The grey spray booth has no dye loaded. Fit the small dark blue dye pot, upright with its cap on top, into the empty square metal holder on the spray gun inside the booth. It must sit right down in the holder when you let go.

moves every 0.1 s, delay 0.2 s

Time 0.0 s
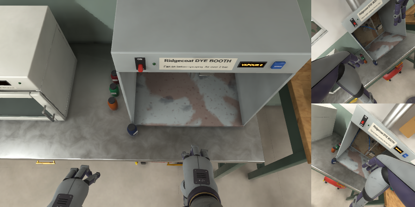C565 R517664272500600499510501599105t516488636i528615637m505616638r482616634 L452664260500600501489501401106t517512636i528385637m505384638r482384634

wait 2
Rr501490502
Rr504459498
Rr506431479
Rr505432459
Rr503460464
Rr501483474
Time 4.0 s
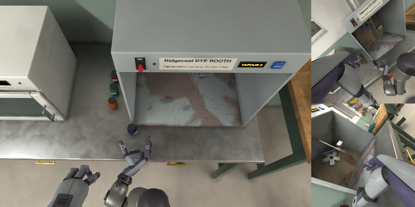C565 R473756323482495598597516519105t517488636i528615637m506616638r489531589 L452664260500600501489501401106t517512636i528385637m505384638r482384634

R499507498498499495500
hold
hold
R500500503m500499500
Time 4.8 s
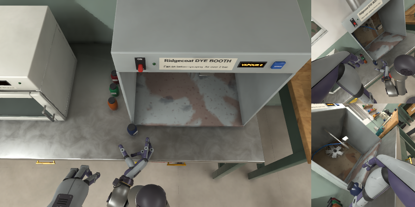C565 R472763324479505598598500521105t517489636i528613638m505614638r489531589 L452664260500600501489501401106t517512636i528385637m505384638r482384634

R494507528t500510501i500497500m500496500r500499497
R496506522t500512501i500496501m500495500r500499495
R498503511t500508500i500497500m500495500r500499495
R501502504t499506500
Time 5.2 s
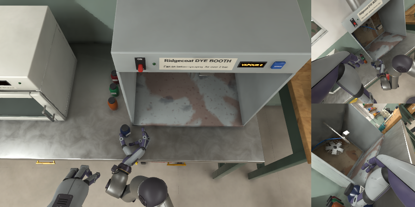C565 R469767338479505598598500521089t517499637i527604638m505605638r489530588 L452664260500600501489501401106t517512636i528385637m505384638r482384634

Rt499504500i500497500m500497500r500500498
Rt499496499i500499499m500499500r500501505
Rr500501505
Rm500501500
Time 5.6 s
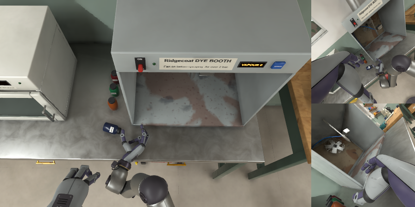C565 R468768341479505598598500521075t517508637i527600638m505600638r489530583 L452664260500600501489501401106t517512636i528385637m505384638r482384634

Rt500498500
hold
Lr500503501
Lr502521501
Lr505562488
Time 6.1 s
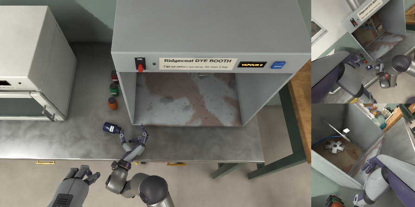C565 R468768341479505598598500521080t516503637i527600638m505600638r489531588 L452664260500600501489501401106t517512636i528385637m506384638r482384634

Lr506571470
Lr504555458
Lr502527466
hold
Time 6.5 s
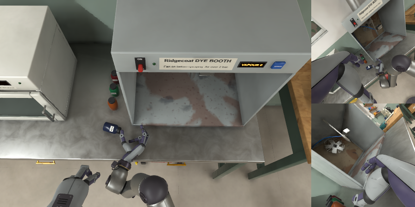C565 R468768341479505598598500521080t516503637i527600638m505600638r489531588 L452664260500600501489501401106t516512636i528385637m505384638r488452616

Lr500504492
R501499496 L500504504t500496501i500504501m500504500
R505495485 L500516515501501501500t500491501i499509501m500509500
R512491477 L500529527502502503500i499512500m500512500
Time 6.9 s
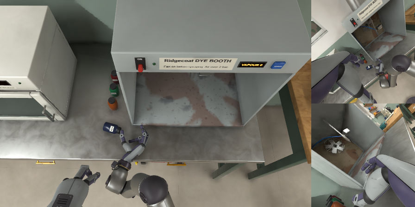C565 R468768340479505598598500521080t516503637i527600638m506600638r489531588 L452664260500600501489501401106t516512636i528385637m505384638r489469590

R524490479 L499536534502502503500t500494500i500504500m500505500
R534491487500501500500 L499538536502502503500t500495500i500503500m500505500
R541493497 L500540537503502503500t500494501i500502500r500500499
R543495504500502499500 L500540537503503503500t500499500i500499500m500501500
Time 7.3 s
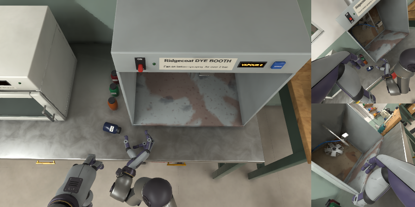C565 R476764332479505598598500521080t516503637i527600638m506600638r489531588 L452677272496600503486502401091t517503637i527395638m506395638r489469589

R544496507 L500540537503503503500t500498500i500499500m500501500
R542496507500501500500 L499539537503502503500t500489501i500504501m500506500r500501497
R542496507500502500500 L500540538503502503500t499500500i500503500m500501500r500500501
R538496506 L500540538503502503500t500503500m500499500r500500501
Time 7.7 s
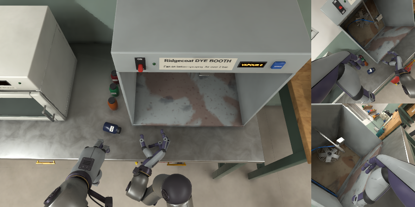C565 R495762333481506598598500520080t516503637i527600638m505600638r489531588 L452695289491599506482505402086t517499637i527395638m505397638r489469588

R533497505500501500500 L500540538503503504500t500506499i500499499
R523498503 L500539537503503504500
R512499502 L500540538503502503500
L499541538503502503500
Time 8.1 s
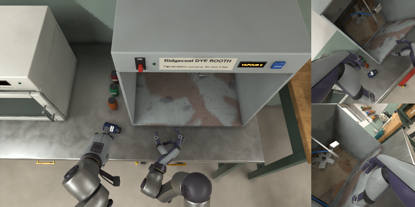C565 R510760335482506598598500518080t516503637i527600638m505600638r489531588 L452712305486599510478506403085t516499637i527398638m505398638r489469588

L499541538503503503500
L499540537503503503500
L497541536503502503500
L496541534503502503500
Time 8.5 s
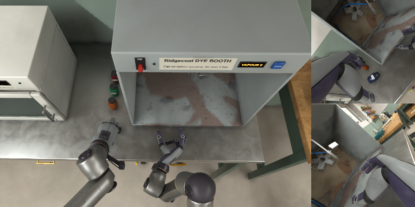C565 R512760335482506598598500518080t516503637i527600638m505600638r489531588 L452730322482598513474508404085t517499637i527398638m506398638r489469588

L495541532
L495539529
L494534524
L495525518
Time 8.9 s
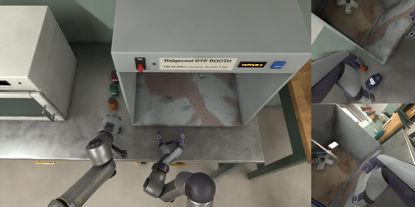C565 R512760335482506598598500518080t516503637i527600638m505600638r489531588 L450748336479597516472509405085t517499637i527398638m505398638r489469588

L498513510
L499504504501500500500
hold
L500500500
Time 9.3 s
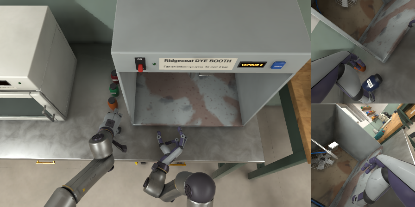C565 R512760335482506598598500518080t516503637i527600638m506600638r489531588 L448757342480597516471510405085t517499637i527398638m505398638r489469588

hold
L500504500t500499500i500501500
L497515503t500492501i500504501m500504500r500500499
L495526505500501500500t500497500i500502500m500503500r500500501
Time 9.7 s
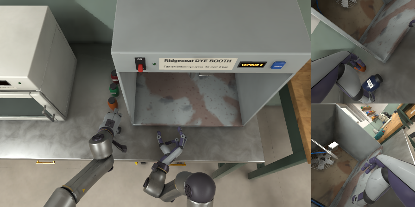C565 R512760335482506598598500518080t516503637i527600638m506600638r489531588 L448757342480597517472510405085t517499637i527398638m505398638r489469588

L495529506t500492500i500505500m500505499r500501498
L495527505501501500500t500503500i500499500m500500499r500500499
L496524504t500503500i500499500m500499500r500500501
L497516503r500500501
